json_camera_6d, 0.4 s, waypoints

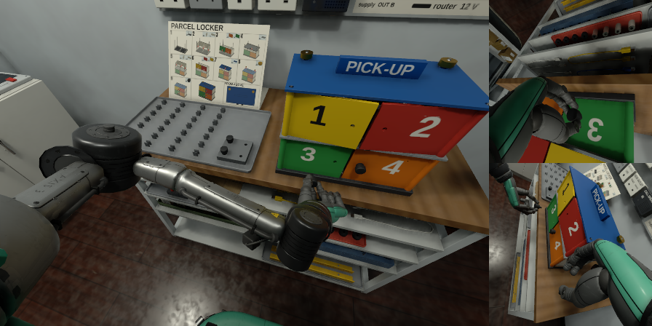R 496 -20 256, 3 67 74, -70 -51 49, 25, tips 15 27 125, 24 67 126, 6 67 125, -10 41 66, -21 39 60. L 158 49 472, 17 -66 73, -58 -67 -47, 15, tips 15 -32 124, 24 -62 125, 6 -62 125, -10 -43 56, -22 -42 51. Base. Head 15 40. Camera 478, -4 -67 -74
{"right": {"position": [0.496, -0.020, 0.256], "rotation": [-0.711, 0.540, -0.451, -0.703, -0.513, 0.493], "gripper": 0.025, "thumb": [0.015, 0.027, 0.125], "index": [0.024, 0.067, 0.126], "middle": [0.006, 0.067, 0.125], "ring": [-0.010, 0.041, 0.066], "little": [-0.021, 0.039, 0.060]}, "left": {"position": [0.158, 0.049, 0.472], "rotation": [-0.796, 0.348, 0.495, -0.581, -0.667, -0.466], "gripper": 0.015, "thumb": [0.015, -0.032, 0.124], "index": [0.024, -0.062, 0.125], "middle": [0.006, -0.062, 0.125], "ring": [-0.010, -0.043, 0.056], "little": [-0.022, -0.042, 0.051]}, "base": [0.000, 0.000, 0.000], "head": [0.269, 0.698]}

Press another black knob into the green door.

{"right": {"position": [0.496, -0.020, 0.256], "rotation": [-0.711, 0.540, -0.451, -0.703, -0.514, 0.492], "gripper": 0.025, "thumb": [0.015, 0.028, 0.124], "index": [0.024, 0.067, 0.126], "middle": [0.006, 0.067, 0.126], "ring": [-0.010, 0.041, 0.066], "little": [-0.021, 0.039, 0.060]}, "left": {"position": [0.206, 0.042, 0.486], "rotation": [-0.819, 0.195, 0.540, -0.515, -0.665, -0.541], "gripper": 0.000, "thumb": [0.016, -0.050, 0.118], "index": [0.023, -0.054, 0.123], "middle": [0.006, -0.052, 0.122], "ring": [-0.011, -0.042, 0.056], "little": [-0.022, -0.042, 0.051]}, "base": [0.000, 0.000, 0.000], "head": [0.268, 0.698]}
